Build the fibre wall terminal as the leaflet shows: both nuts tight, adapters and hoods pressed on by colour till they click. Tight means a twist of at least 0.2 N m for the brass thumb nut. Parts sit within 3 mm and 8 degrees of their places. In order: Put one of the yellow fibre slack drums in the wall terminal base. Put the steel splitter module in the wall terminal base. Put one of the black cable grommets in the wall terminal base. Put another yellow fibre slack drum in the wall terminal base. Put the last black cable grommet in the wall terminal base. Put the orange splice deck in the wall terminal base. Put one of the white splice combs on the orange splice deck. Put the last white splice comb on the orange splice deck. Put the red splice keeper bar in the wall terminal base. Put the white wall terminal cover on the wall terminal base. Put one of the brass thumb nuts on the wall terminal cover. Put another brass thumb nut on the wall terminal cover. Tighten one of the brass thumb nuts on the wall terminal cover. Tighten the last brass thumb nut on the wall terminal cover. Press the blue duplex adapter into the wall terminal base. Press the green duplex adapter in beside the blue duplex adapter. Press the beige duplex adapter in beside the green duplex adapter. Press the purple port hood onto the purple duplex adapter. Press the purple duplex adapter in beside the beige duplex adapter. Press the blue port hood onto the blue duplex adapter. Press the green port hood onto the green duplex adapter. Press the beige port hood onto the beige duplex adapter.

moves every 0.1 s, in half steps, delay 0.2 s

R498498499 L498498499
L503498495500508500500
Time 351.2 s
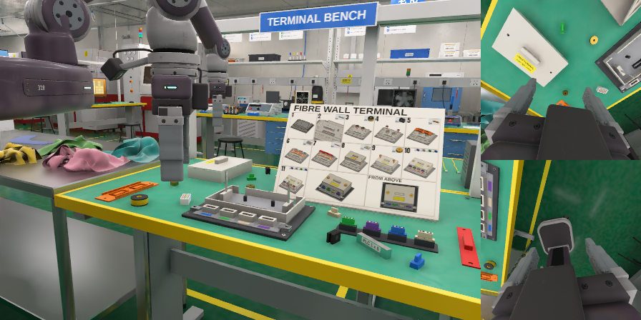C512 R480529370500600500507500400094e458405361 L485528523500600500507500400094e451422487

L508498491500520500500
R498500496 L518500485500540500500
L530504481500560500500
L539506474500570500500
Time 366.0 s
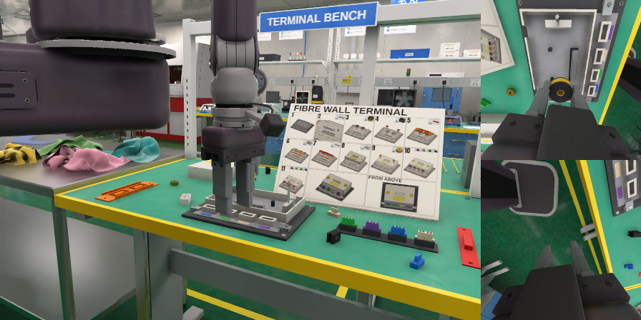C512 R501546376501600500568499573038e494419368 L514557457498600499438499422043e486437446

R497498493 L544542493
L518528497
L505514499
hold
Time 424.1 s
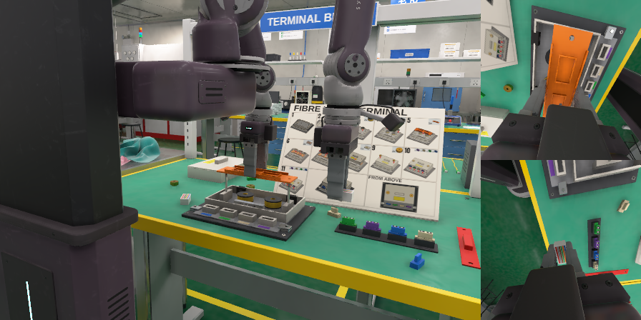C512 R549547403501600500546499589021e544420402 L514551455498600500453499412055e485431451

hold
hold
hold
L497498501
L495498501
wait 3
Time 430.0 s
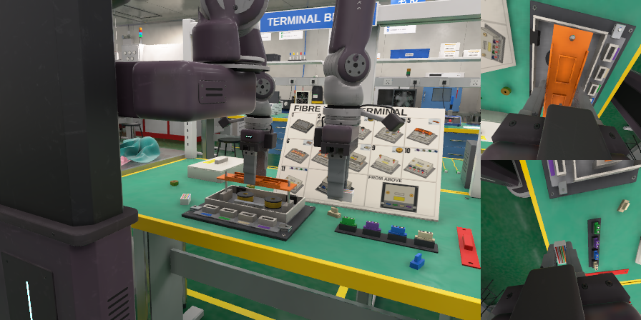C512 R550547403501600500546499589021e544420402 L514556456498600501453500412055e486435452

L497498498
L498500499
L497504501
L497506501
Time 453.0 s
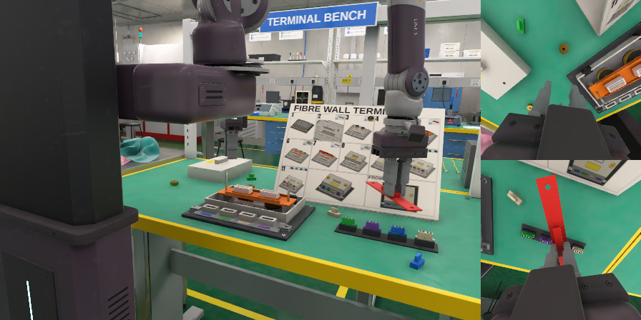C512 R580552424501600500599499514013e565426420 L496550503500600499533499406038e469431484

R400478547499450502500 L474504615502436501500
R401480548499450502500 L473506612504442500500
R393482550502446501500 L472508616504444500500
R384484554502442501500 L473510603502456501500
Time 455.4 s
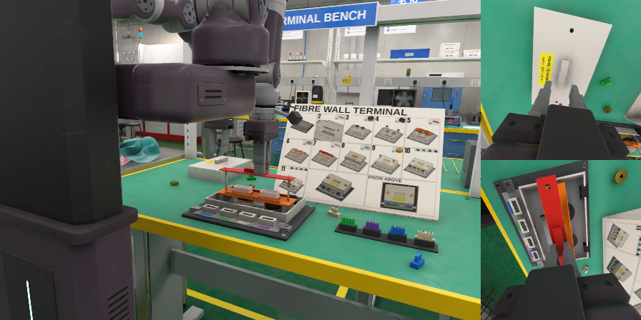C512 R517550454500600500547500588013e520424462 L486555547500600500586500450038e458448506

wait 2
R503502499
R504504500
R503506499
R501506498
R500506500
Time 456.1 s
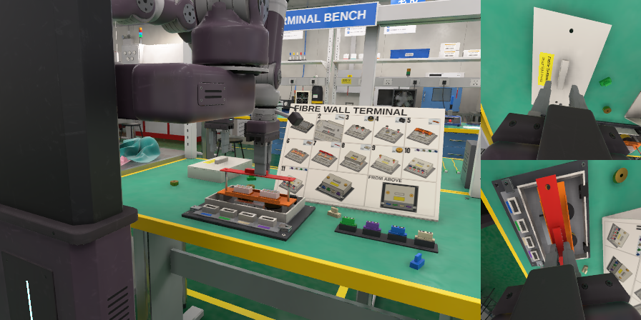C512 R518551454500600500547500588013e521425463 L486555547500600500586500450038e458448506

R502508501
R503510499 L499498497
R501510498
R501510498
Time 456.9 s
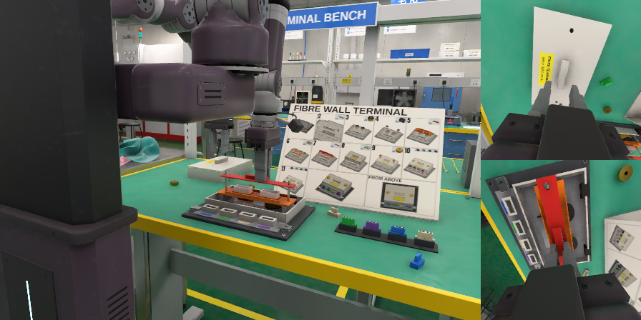C512 R518555454500600500547500588013e522429464 L486555547500600500586500450038e458448506

R499502502
R499500502
R502500501
hold
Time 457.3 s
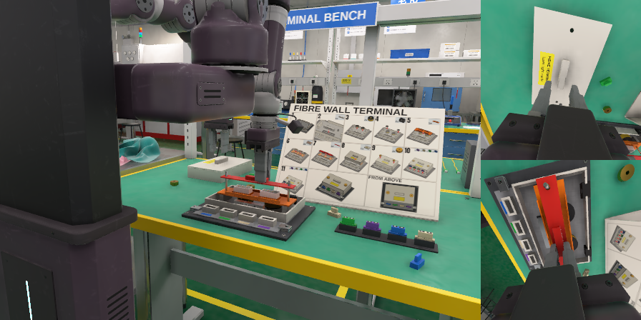C512 R518555454500600500547500588013e522429465 L486555547500600500586500450038e458448506

R500500496
hold
R502502497
R503504499
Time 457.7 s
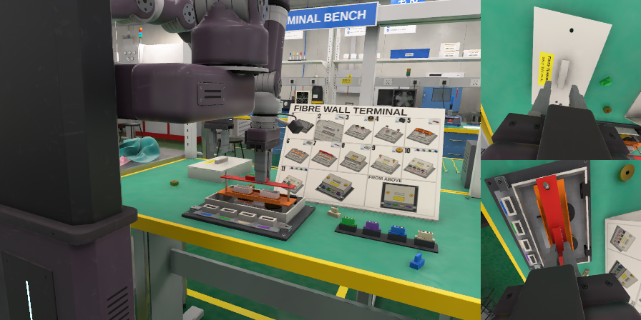C512 R518555454500600500547500588013e522429465 L486555547500600500586500450038e458448506

R503510499
R503514499
R501500498
hold
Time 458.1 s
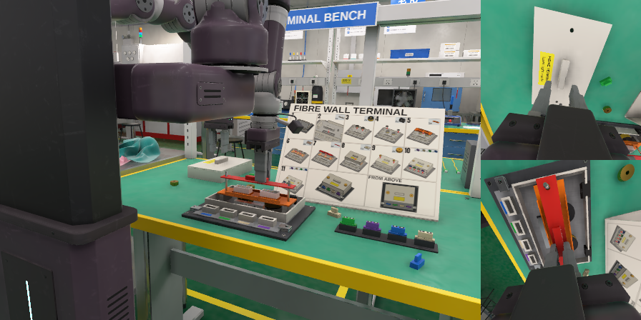C512 R518555454500600500547500588013e522429465 L485555546500600500586500450038e458448506

hold
hold
hold
hold
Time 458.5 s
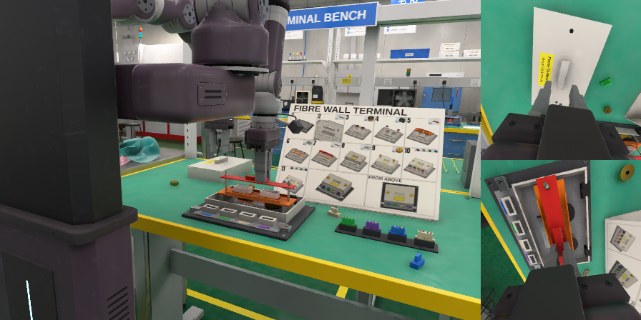C512 R518555454500600500547500588013e522429465 L486555547500600500586500450038e458448506

hold
R502500497
R500502496
R498502499
R496502502
R495500501
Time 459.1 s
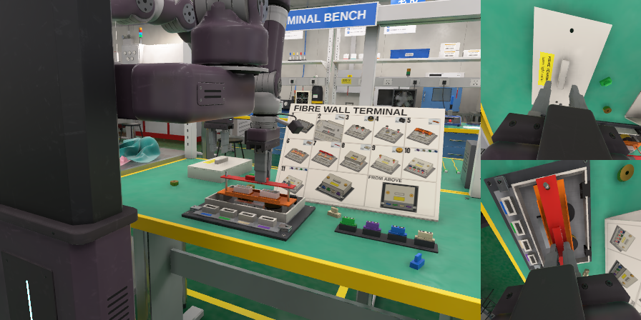C512 R518555454500600500547500588013e522429465 L486555547500600500586500450038e458448506

R494496499
R497498493
R501498491
R502498497
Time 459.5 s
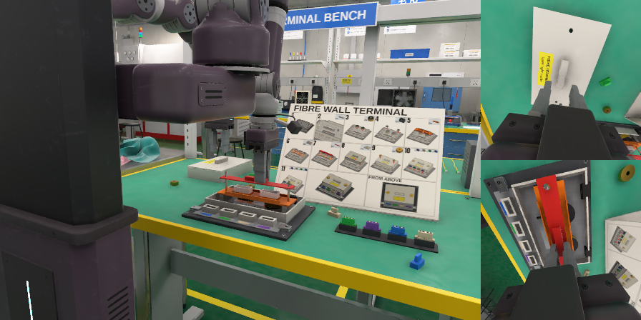C512 R518556454500600500547500588013e521430465 L486555547500600500586500450038e458448506

R501498498
R499500502
R496502502
R497504501
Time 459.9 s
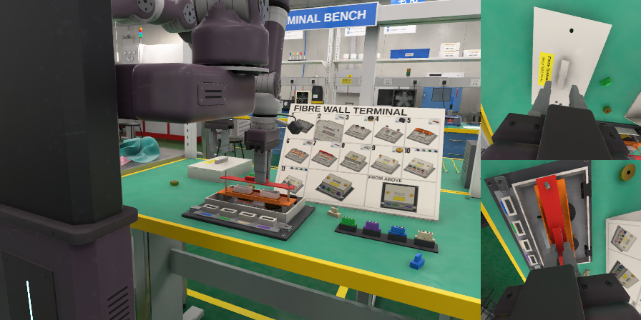C512 R518556454500600500547500588013e522430465 L486555547500600500586500450038e458448506

R498506499
R499510497
R499510497
R499508497
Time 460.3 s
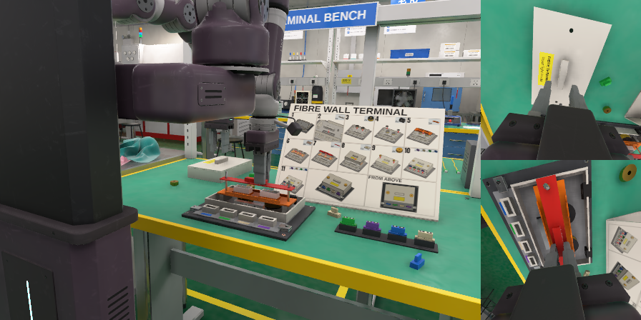C512 R518557454500600500547500588013e521432466 L486555547500600500586500450038e458448506

R499508497
R498510499
R500508500
hold
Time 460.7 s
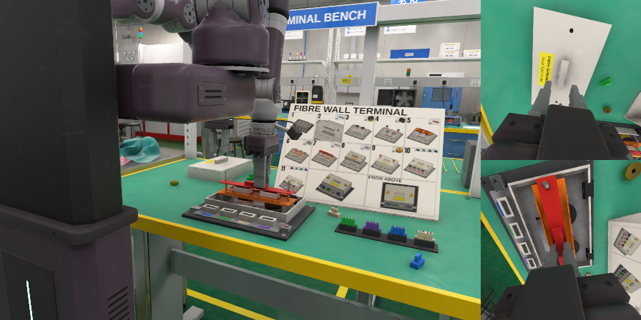C512 R518560454500600500547500588013e522434467 L486555547500600500586500450038e458448506

hold
R498498499
hold
hold
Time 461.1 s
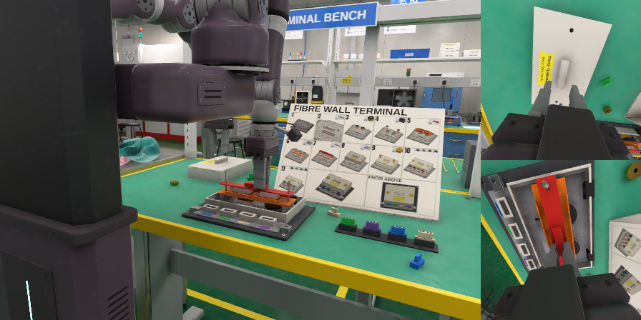C512 R518560454500600500547500588013e522434467 L486555547500600500586500450038e458448506

hold
R501500498500500500515 L499522497
L501544498
L501546498
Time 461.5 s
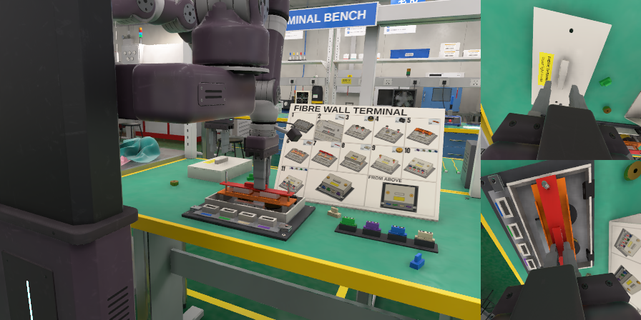C512 R518560454500600500547500588013e522434467 L486555547500600500586500450038e458450506

R498498499 L501534498
L499516497
hold
hold
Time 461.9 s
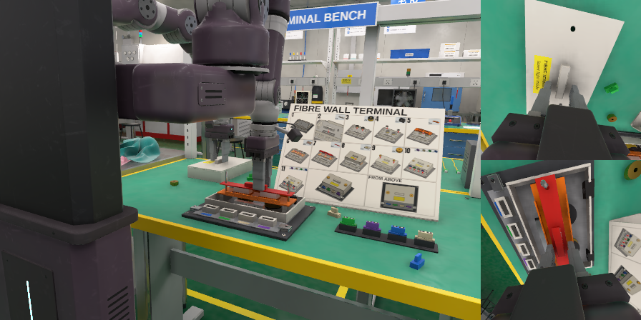C512 R518560454500600500547500588028e522434467 L486565547500600500586500450038e459457507

hold
L500498500500500500462
hold
hold
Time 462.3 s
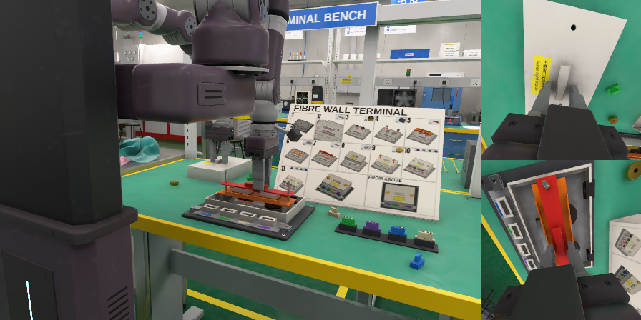C512 R518560454500600500547500588028e522434467 L486565546500600500586500450038e459457507

hold
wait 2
R500480504500500500518
R499464518
R491470555
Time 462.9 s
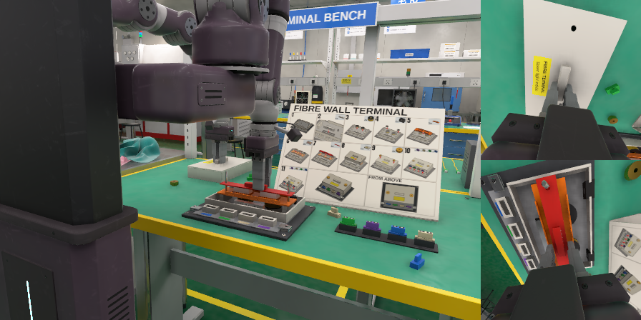C512 R518560454500600500547500588028e522432466 L486565547500600500586500450016e459457507

R483488595
R479510613 L498498499
R478526615
R482534615
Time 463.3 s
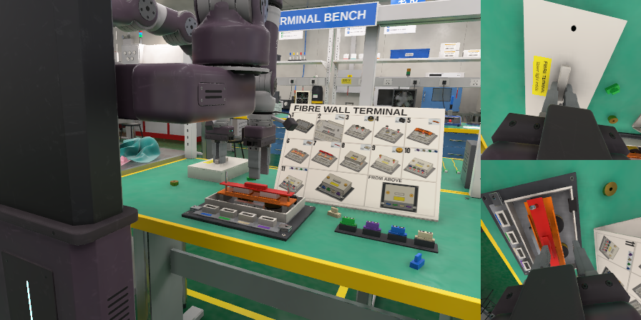C512 R515555470500600500547500588046e513429467 L486565547500600500586500450016e459457507

R487536608
R489534589
R491528562
R497520533
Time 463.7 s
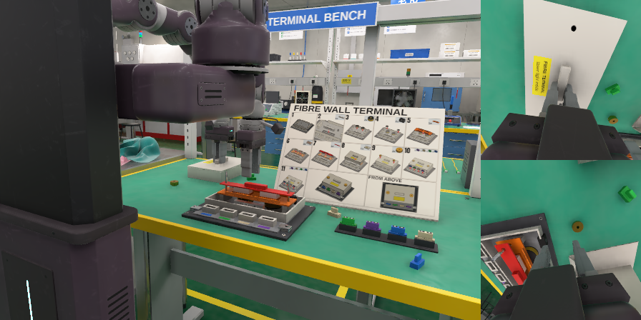C512 R512563494500600499547501588046e508440474 L486565547500600500587500450016e459457507

R501514510
hold
R501500498
hold
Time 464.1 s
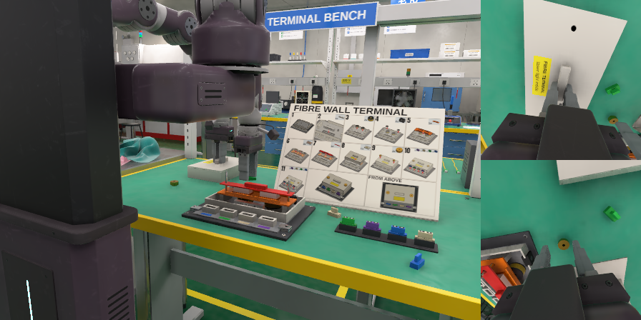C512 R511567501500600499547501588046e508445475 L486565547500600500587500450016e459457507

hold
hold
R507518500
R515536502
R513536501
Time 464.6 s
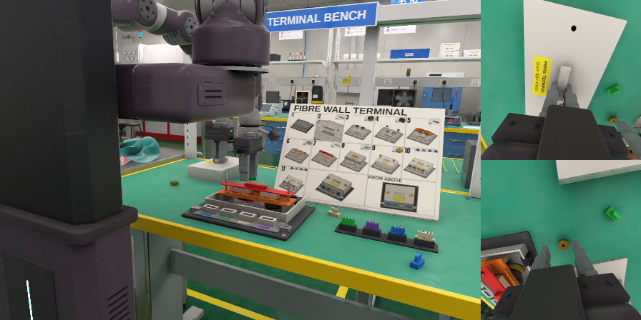C512 R511569501500600500547500588046e508446475 L486565547500600500587500450016e459457507

R507526500
R501514498
hold
hold
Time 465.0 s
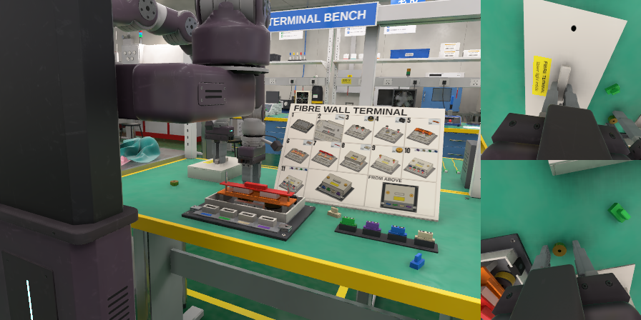C512 R513575501500600499547501588046e510452476 L486565547500600500586500450016e459456507

hold
R499498497500500500460
R499498497500500500460
R498498499500500500460
R500498500500500500490
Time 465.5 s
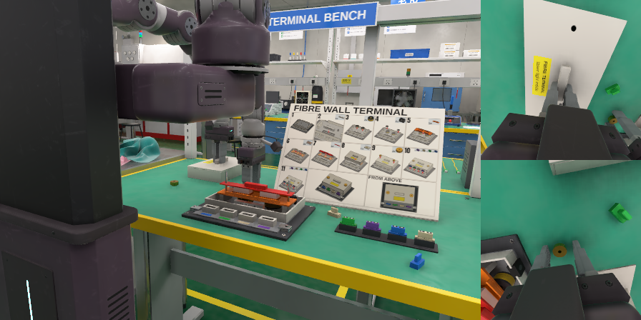C512 R513575501500600500547500588045e510452476 L486565547500600500587500450016e459456507

R501498498500500500490
R499498497501500498490
hold
hold
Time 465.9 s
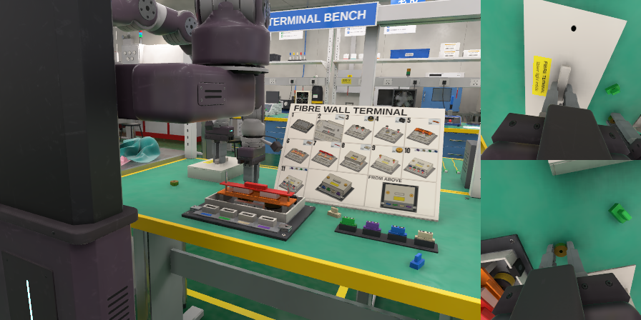C512 R513575501500600500547500588025e509452476 L486565547500600500586500450016e459456507

hold
hold
hold
R501474498 L498478499
R503446495 L496454495500496500500
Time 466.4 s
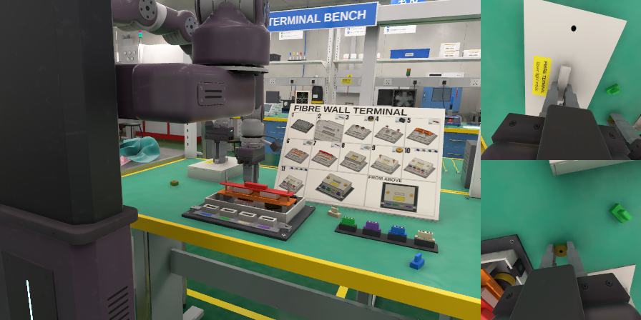C512 R513575501500600500547500588025e509452476 L486565547500600500586500450016e459456507

R511416486 L499430478500470500500
R522390476 L500416458500442500500
R532384461499500502500 L499418443500426500500
R541394450 L499426439500420500500
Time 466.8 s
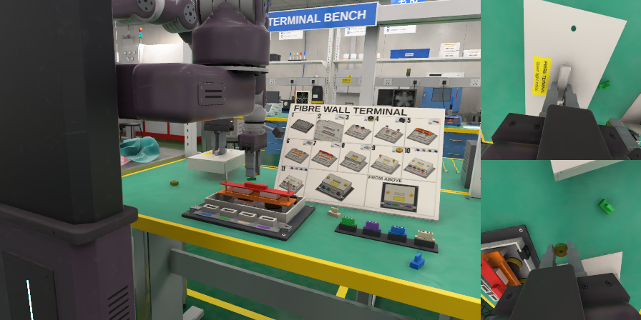C512 R516558499501600501547499588025e511436472 L486552543500600500596500471016e458443503

R561428434 L500438442497426501500
R577464418 L500448449497438501500
R584494410 L500462461500458500500
R585512409 L500472472500480500500
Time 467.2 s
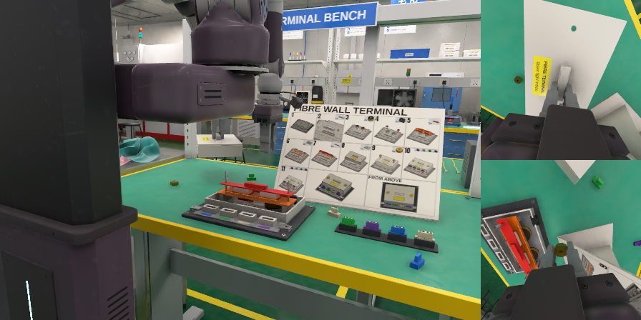C512 R528542485499600501547499588025e520419460 L485539530500600500597500525016e458428495

R581516411 L499482483500492500500
R571514419
R551510442
R529506464
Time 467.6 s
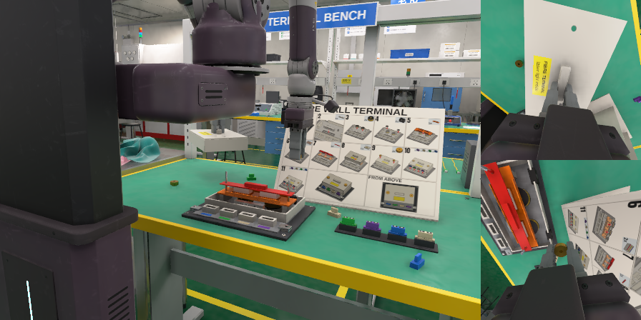C512 R544544469499600501547500588025e532419454 L486535527500600501594500535016e457424492

R511502481 L497498501
hold
hold
hold
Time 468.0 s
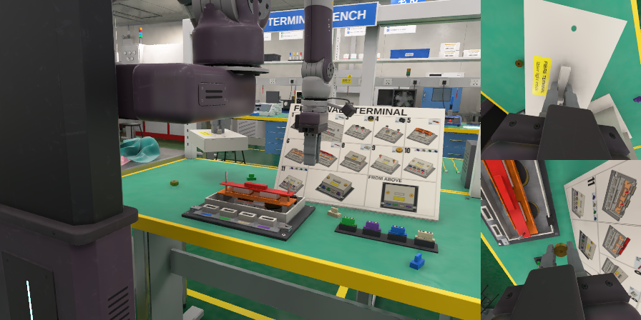C512 R550546463500600500547500588025e540420449 L486535527500600500594500535016e457424492

hold
B494496500
B484489500
B473482500
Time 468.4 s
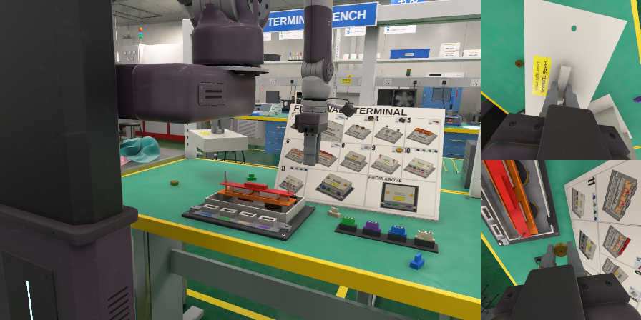C512 R550546462500600500547500588025e540420448 L486535526500600500594500535016e457424491

B464475500
B457470499
B451467499
B449465499
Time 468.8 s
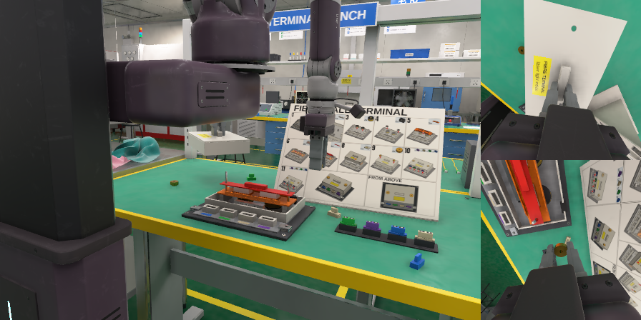C512 R552546443500600500547500588025e542420430 L488535508500600500594500534016e459423473

B450465500
B453468500
B459472499
B466477499
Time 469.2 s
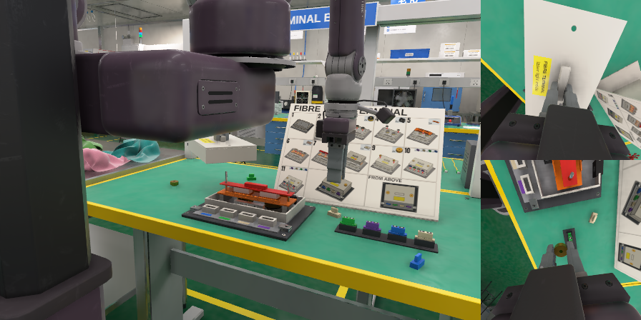C512 R556546417500600500548500588025e545420404 L491535481500600501594500534016e462424447

B476483500
B487491500
hold
hold
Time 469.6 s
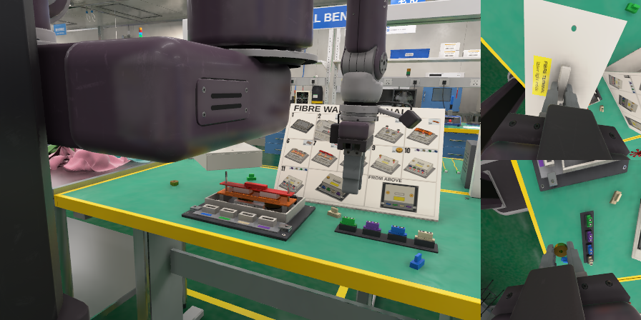C512 R557546403500600501548500588025e547421391 L493535467500600501594500534016e464424434

hold
hold
hold
hold
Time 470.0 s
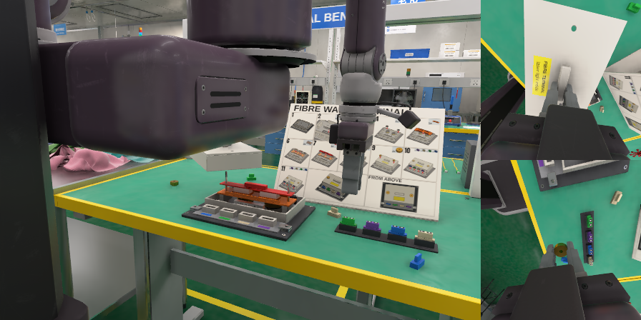C512 R557546404500600500548500588025e547420391 L493535469500600500594500534016e464424434

hold
hold
L510490494500490500500
L525484485500476500500
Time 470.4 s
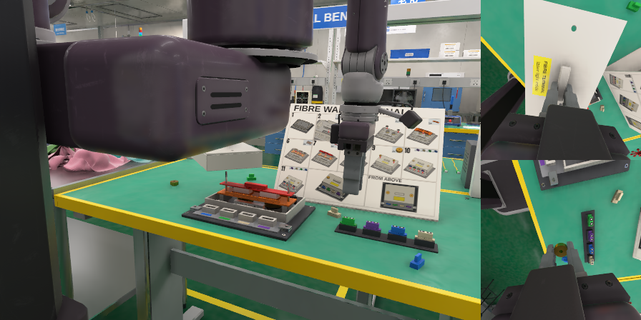C512 R557546404500600500548500588025e547420391 L493535468500600500594500534016e464424434

L550488471500454500500
L571498459501436498500
L584502452503428499500
L584508452501428498500
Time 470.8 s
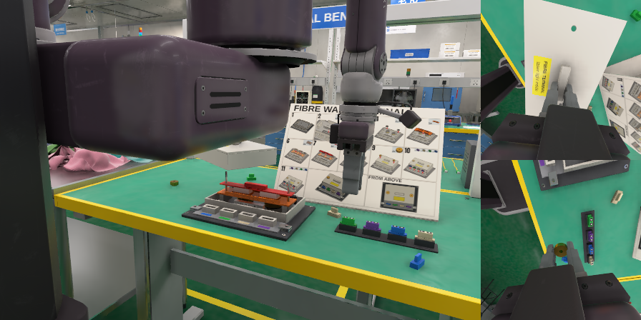C512 R557546404500600500548500588025e547420391 L503534463500600500577500564016e470425430

L559536463501450498500
L532564477501478498500
L512564491499492497500
L503548499
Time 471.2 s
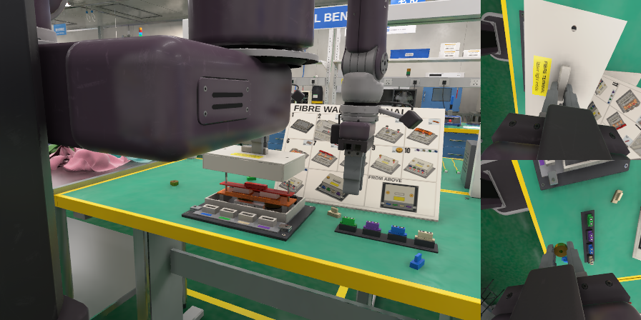C512 R557546404500600500548500588025e547420391 L517542455499600501548500588016e479434426

L497528501
L496512500
hold
hold
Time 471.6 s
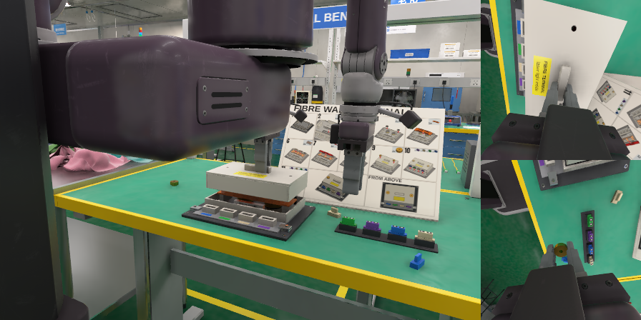C512 R557546404500600500548500588025e547420391 L518550455500600501547499588016e481440427

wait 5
L496496500
hold
hold
hold
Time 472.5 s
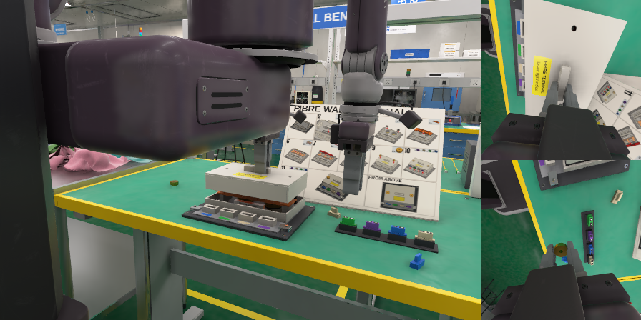C512 R557546404500600500548500588025e547420391 L518550455500600501547499588016e481440427

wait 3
L497498498
L496498495
L496498495
L497502498
L497506498
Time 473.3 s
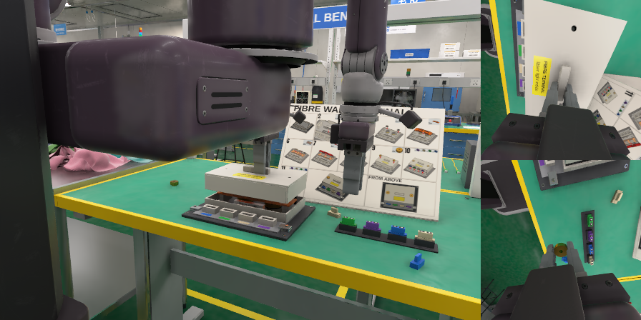C512 R557546404500600500548500588025e547420391 L517550455500600501547500588016e481439427

L496508500
L497508501
L497506501
L497504498
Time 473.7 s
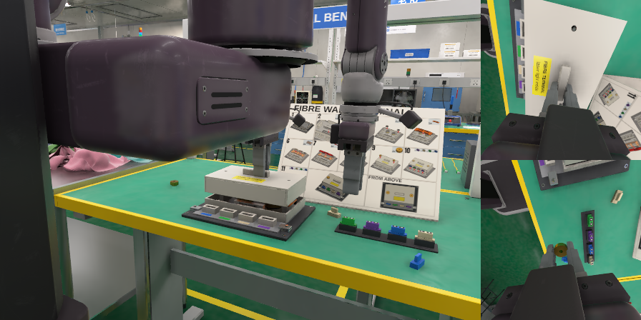C512 R557546404500600500548500588025e547420391 L517553455500600500547500588016e481441428

L497506498
L498508496
L499506495
L499504497
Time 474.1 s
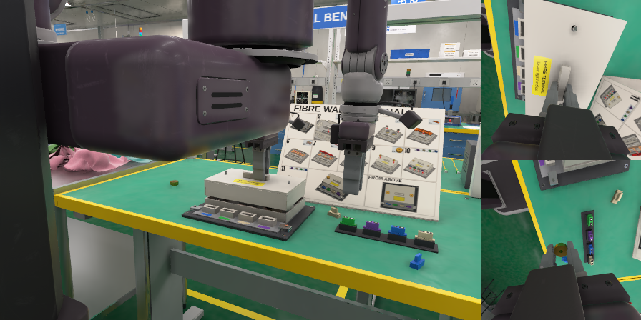C512 R557546404500600500548500588025e547420391 L517555454500600501547499588016e482443428

L497502501
L495502504
L495502501500500500500
L497496498
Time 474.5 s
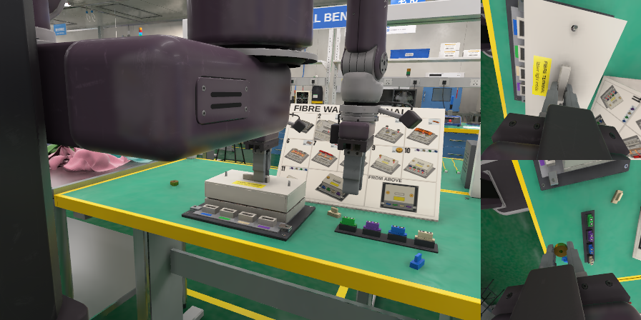C512 R557546404500600500548500588025e547420391 L517556455500600501547500588016e482444428

L498496492
L500496493
L498500496
L497504498
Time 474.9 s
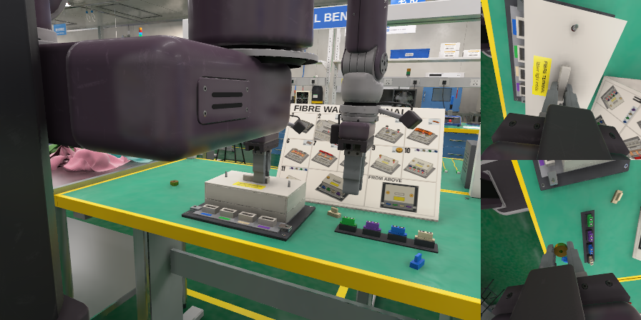C512 R557546404500600500548500588025e547420391 L518556454500600501547499588016e482444428

L497506498
L498508496
hold
hold
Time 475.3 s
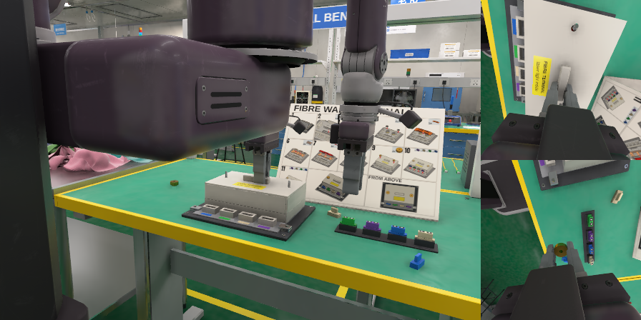C512 R557546404500600500548500588025e547420391 L518556454500600501547499588016e482444428

hold
L500498500
hold
hold
hold
